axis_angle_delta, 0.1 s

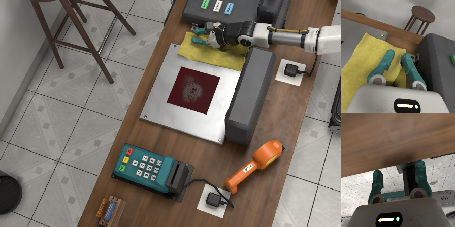R 399 46 58, 1 0 -100, 0 -100 0, 72. L 793 352 28, 91 5 -41, 6 -100 0, 17. Camera 437 1037 1256, 26 -29 -92, -92 -36 -14

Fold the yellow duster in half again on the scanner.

right position: 0.0 0.0 0.0
left position: -0.1 0.1 1.3; rotation: 0.10 0.99 -0.01 1.2
